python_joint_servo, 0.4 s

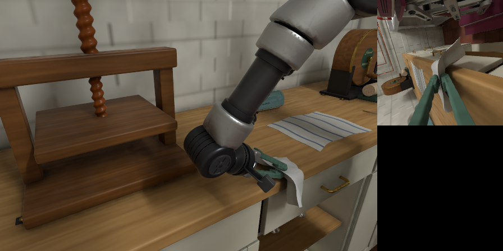R joints 39 64 6 83 -38 88 -107, 299 -362 27, -86 -7 -50, 50 4 -87, 2. Torso joints 272. Camera 740 -28 372, -45 -80 -39, -87 50 -2
arm.servo_j([0.677, 1.121, 0.100, 1.450, -0.655, 1.533, -1.869])
arm.gripper.move(0.002)
torso.move(0.272)

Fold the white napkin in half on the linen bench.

arm.gripper.move(0.005)
